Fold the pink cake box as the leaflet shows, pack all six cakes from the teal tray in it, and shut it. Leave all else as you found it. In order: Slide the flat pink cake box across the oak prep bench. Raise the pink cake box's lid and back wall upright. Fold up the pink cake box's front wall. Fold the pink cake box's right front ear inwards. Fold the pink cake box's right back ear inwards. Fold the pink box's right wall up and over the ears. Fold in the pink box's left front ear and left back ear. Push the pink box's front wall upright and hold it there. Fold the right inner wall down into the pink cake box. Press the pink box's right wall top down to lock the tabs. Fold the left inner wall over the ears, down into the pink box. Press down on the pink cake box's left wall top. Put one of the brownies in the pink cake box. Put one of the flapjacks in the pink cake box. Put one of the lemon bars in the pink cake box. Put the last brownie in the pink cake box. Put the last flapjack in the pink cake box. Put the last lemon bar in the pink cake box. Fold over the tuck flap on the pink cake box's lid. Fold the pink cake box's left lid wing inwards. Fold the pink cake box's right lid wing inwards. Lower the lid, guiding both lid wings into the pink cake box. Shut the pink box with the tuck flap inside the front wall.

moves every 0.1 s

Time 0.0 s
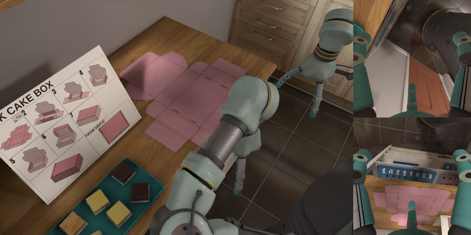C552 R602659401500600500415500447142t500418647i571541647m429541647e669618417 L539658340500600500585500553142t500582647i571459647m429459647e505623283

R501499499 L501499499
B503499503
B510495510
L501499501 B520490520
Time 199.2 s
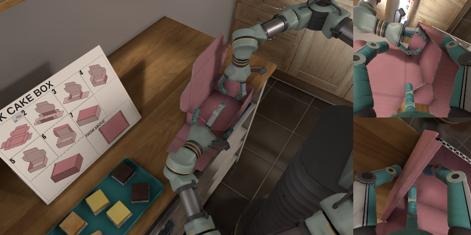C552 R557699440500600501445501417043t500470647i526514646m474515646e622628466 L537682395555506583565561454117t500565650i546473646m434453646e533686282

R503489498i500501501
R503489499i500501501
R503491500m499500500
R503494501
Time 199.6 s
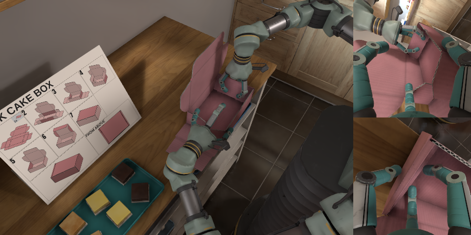C552 R558695440500600500445500417044t500470647i526515647m474515647e623627466 L537682395555506583565561454117t500565650i546473646m434453646e533686282

R505496503
R506497505
R506497505
R504498503
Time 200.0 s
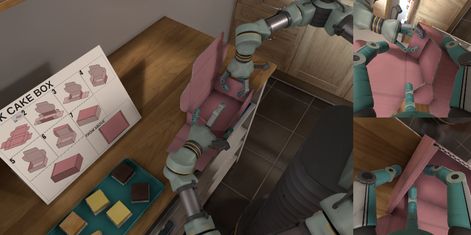C552 R559695441500600500445500417045t500470647i526516647m473516647e624626467 L537682395555506583565561454117t500565650i546473646m434453646e533686282

Rm501498500
hold
hold
Rt500512500i493495501m489506500
Rm485509502
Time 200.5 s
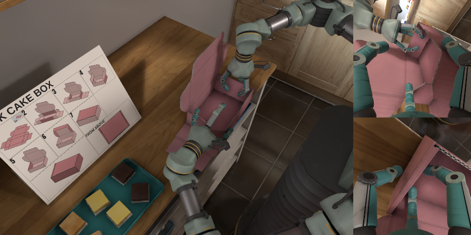C552 R560695441500600500445500417044t500475647i524515648m469518647e624626467 L537682395555506583565561454117t500565650i546473646m434453646e533686282

Rt500511500i494495502m485509502
Ri493493500m485509501
Rt500504499i493492498m485509499
Rt500505499i493492498m486508499
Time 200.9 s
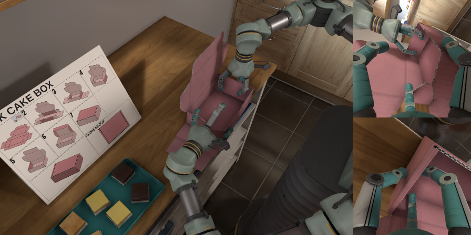C552 R560694441500600500445500417049t500481647i520512649m453528649e624626467 L537682395555506583565561454117t500565650i546473646m434453646e533686282

Rt500507498m489506499
Rt500508497m492504499
Rm494504500
Rt500507496m495503500
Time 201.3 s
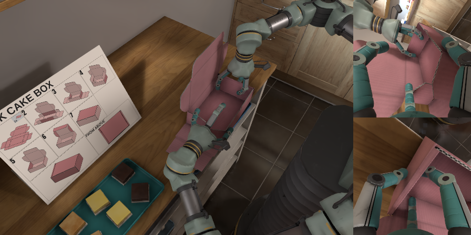C552 R560695442500600500445500417055t500483647i518510649m440535648e624626467 L537682395555506583564561454117t500565650i546473646m434453646e533686282

hold
hold
hold
hold
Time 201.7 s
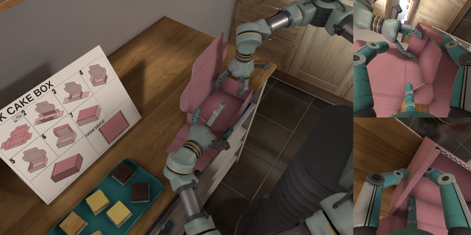C552 R560695442500600500445500417056t500484646i518510649m438537648e624626467 L537682395555506583564561454117t500565650i546473646m434453646e533686282

hold
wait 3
R500499498502501504500
R501499498504502508500
R502499498506504511500
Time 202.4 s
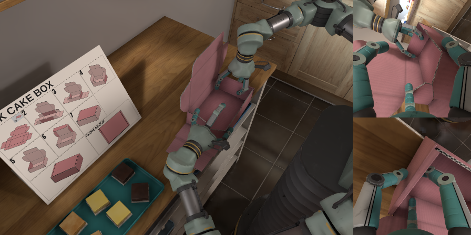C552 R560695442497600502444500417056t500484646i517509649m438537648e626626468 L537682395555506583564561453117t500565650i546473646m434453646e533686282

R502499498506504512500
R502499498507505512500
R501499498507505511500
R502499498506506511500
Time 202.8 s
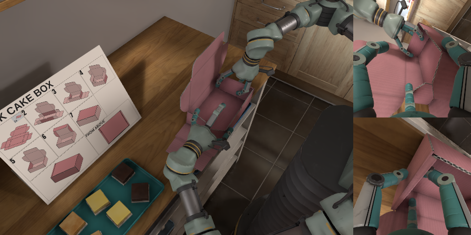C552 R560695442485598510440498420055t500484646i517509649m438537648e630627470 L537682395555506583564561453117t500565650i546473646m434453646e533686282

R502499498505507511500
R503498498504507511500
R502498499504507511500
R502498499504508511500
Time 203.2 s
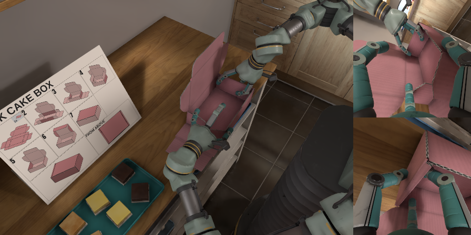C552 R560695441474595516434495425055t500484646i516508649m438537648e633629472 L537682395555506583564561453117t500565650i546473646m434453646e533686282

R502498499504508511500e505502502
R502499498503506508500
R501499499502503505500
hold
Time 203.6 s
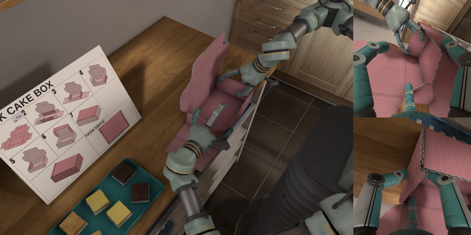C552 R560694441466592522429491430055t500485645i516508649m438537648e634629472 L537682395555506583564561453117t500565650i546473646m434452646e533686282

hold
hold
Rt500497501m495502499
Rt500496503m489505497
Rt500495503
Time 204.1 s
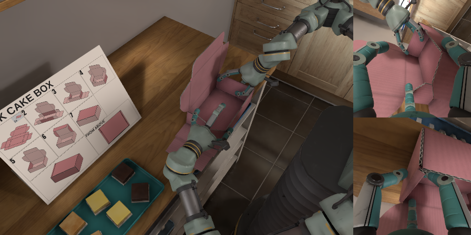C552 R560694441465591522430490430059t500482647i516508649m434539647e634629472 L537682395555506583564561453117t500565650i546473646m434452646e533686282

R501499500i497497499m491505497
Rt500501500i496496499m492505497
Rt500503499i495495499m493504497
Rt500503498m492505495
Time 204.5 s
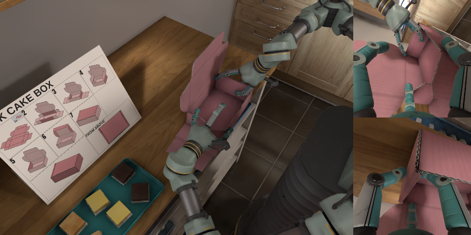C552 R560694441465591522430490430066t500480648i514508648m425543645e634629472 L537682395555506583565561454117t500565650i546473646m434452646e533686282

Rt500503498m490506493
Rt500504497m487507491
Rt500505497m487506491
Rt500505497i500496499
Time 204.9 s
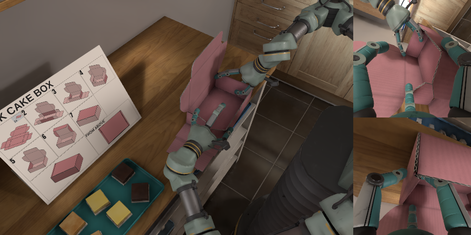C552 R560694441466591522430490430065t500482646i511507648m421547642e634629472 L537682395555506584565561454117t500564650i546473646m434452646e533686282

Rt500505497m489503493
hold
hold
hold
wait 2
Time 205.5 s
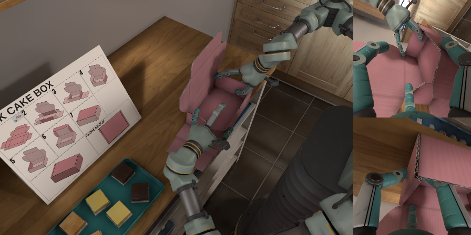C552 R561694441465591522430491429065t500483645i510506648m420547641e634629472 L537682395555506584565561454117t500564650i546473646m434452646e533686282

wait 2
R501499500499504502500
R501500500498507504500
R502500500497510505500
R502500501496511505500
